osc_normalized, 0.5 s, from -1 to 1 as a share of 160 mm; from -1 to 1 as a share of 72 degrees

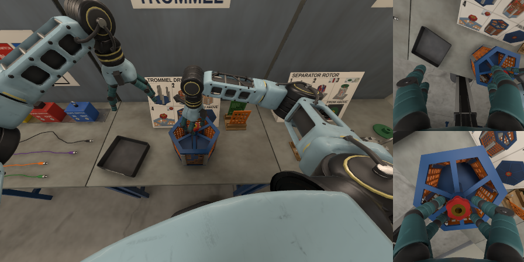R 438 -124 236, 0 0 -100, 57 -82 0, 45, tips 19 -31 131, 19 30 131, -19 31 132, -19 -30 131. L 515 68 377, 0 0 -100, 0 -100 0, 112, tips 19 66 131, 19 -66 131, -19 -66 131, -19 66 131. Base. Camera 122 -24 694, 52 -18 -83, -33 -94 0

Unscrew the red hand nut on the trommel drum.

[0.003, 0.000, -0.001, 0.001, 0.002, -0.199, 0.19, 0.000, 0.000, 0.000, 0.000, 0.000, 0.000, 0.000, 0.000, 0.000, 0.000, 0.000, 0.000, 0.000, 0.000, 0.000, 0.000, 0.000, 0.000, -1.00, 0.000, 0.000, 0.000, 0.000, 0.000, 0.000, 0.000, 0.000, 0.000, 0.000, 0.000, 0.000, 0.000, 0.000, 0.000]
